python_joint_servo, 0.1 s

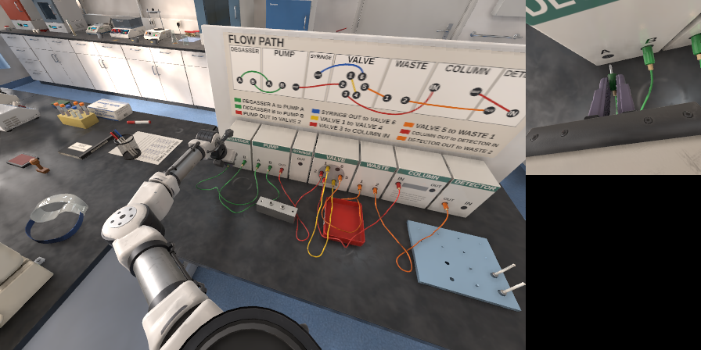R joints -43 78 88 70 -78 -58 -1, 958 38 60, 45 -22 -87, -43 -90 0, 11. Torso joints 683. Base. Head -8 44. Camera 251 -11 659, 71 -10 -69, -14 -99 0
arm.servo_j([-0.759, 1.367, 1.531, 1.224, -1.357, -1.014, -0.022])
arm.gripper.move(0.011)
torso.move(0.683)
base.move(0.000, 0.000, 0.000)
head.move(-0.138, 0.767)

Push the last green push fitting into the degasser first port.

arm.servo_j([-0.742, 1.367, 1.525, 1.198, -1.362, -1.014, -0.011])
arm.gripper.move(0.000)
